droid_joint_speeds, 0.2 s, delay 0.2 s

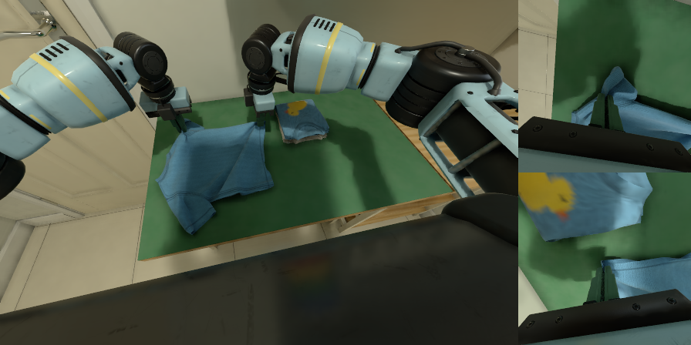R joints 122 19 -91 72 85 -85 -36, 627 -104 48, 7 0 -100, -100 0 -7, 2. L joints 118 21 -85 68 81 -88 -133, 649 140 47, 8 0 -100, 0 -100 0, 3. Torso joints 306. Base. Camera 212 -14 431, 51 -11 -85, -20 -98 0

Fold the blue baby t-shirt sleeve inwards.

[-0.07, -0.13, 0.00, -0.36, 0.03, -0.01, -0.23, 1.00, -0.05, -0.22, 0.01, -0.44, 0.03, 0.00, -0.22, 0.99, 0.000, 0.000, 0.000, 0.00]
